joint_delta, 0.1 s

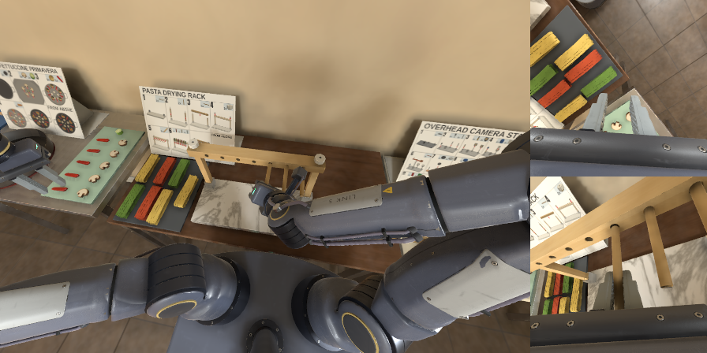R joints -35 22 30 137 -101 46 -25, 331 59 241, 70 33 -63, -1 -88 -47, 11. L joints -58 -43 -65 82 118 -105 -159, 212 599 303, 0 0 -100, -72 69 0, 30. Torso joints 530. Base. Camera 41 13 731, 55 9 -83, 16 -99 0

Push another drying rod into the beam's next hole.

R510504493493488492495489 L499500499500500500500500 B500500500
